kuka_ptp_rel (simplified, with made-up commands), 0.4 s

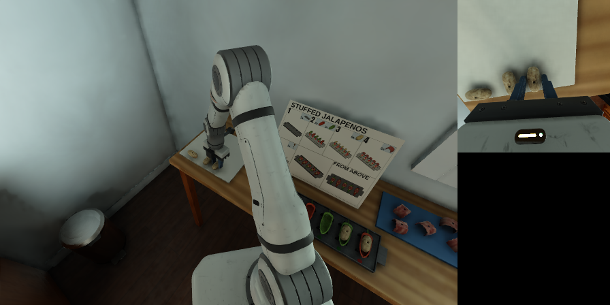R joints -11 43 107 0 30 61, 569 99 855, 0 0 -100, -77 -64 0, 32. Torso joints 539. Base. Head -9 48. Camera 1 138 1568, 65 -11 -75, -16 -99 0

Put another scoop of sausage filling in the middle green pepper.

PTP_REL {A1 0.00, A2 -0.81, A3 0.11, A4 0.00, A5 0.68, A6 0.00}
GRIP(22.2)
